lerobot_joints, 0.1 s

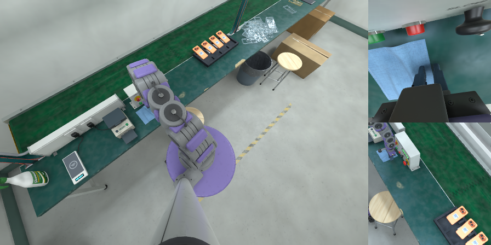R joints -3 25 7 20 -8 8 -2, 563 -48 763, 0 1 -100, -5 -100 -1, 20. Torso joints 173. Camera 15 102 1696, 27 -25 -93, -68 -73 0
{"j1.pos": -2.5, "j2.pos": 25.2, "j3.pos": 7.5, "j4.pos": 20.1, "j5.pos": -8.1, "j6.pos": 7.8, "j7.pos": -1.7, "grip.pos": 21, "t1.pos": 173.5}

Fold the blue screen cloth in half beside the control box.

{"j1.pos": -2.6, "j2.pos": 25.4, "j3.pos": 7.5, "j4.pos": 20.0, "j5.pos": -7.9, "j6.pos": 7.8, "j7.pos": -1.9, "grip.pos": 21, "t1.pos": 173.2}
